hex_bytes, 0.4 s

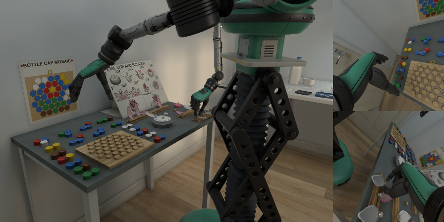R 170 438 1247, -19 98 10, -74 -7 -67, 10, tips 15 29 124, 16 64 126, 6 43 74, -10 40 66, -22 39 60. L -250 230 814, 0 100 0, 99 0 11, 96, tips 15 12 123, 21 -106 124, 4 -106 125, -13 -107 122, -28 -104 102. Base. Camera 476, 0 32 95, 100 -1 0

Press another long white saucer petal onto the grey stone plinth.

8097FC831800800800E698008008008027EF800800800800800800800800800800800800800800800800000800800800800800800800800800800800800800800800800800800
